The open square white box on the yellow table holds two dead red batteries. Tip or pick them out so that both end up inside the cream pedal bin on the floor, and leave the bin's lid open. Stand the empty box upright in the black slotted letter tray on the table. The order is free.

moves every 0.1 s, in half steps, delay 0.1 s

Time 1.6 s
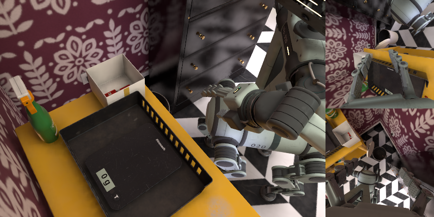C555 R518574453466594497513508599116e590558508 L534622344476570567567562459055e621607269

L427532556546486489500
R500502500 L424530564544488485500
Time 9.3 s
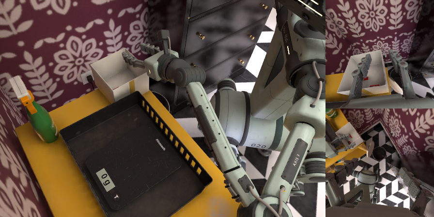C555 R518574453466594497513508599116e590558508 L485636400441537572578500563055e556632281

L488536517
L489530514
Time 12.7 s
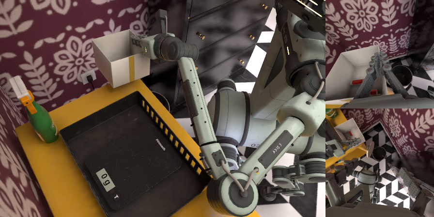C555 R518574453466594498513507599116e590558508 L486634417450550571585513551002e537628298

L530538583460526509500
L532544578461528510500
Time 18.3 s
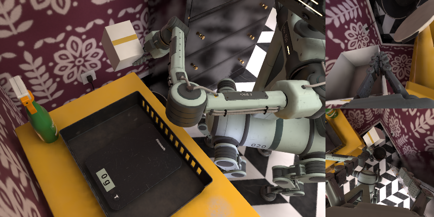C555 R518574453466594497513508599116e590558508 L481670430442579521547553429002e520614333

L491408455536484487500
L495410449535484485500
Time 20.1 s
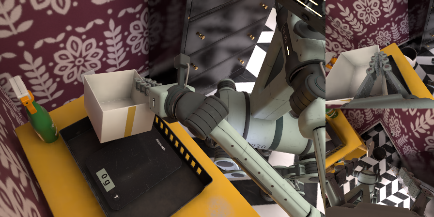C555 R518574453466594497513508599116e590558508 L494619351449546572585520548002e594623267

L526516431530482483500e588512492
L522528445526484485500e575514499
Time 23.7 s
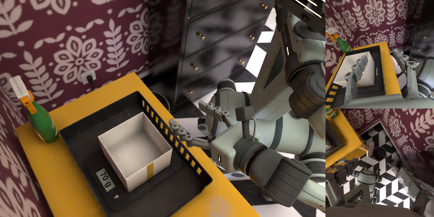C555 R518574453466594497513508599116e590558508 L522620333445538574580500560091e633628271

hold
hold
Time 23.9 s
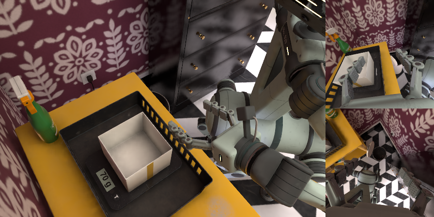C555 R518574453466594497513508599116e590558508 L522620333445538574580500559093e633628271

hold
hold
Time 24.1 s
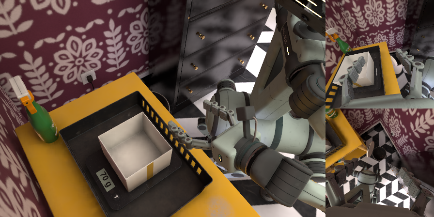C555 R518574453466594497513507599116e590558508 L522620333445538575581500559093e633628271

hold
hold
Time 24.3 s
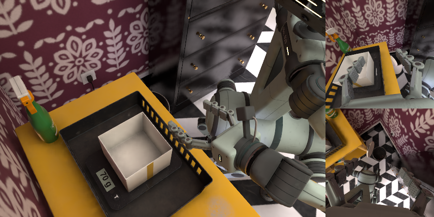C555 R518574453466594497513507599116e590558508 L522620333445538575581500559093e633628271

hold
hold
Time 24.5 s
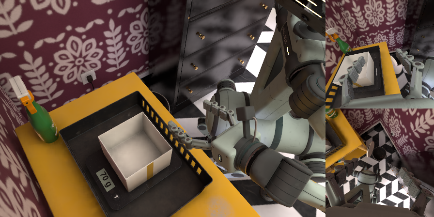C555 R518574453466594497513508599116e590558508 L522620333445538575581500559093e633628271

done
